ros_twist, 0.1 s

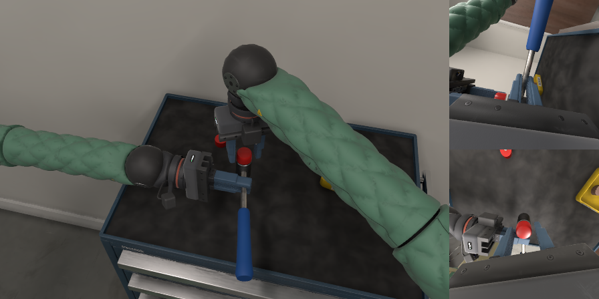R 681 -232 169, 0 0 -100, 56 -83 0, 42. L 637 -250 125, 14 -99 0, 0 0 -100, 10. Camera 177 -386 817, 59 23 -77, 36 -93 0

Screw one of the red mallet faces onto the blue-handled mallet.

right_twist: {linear: {x: 0.001, y: 0.000, z: 0.000}, angular: {x: 0.03, y: 0.06, z: 0.00}}
right_gripper: {position: 0.002}
left_twist: {linear: {x: 0.000, y: 0.000, z: 0.000}, angular: {x: 0.00, y: 0.00, z: 0.00}}
left_gripper: {position: 0.000}
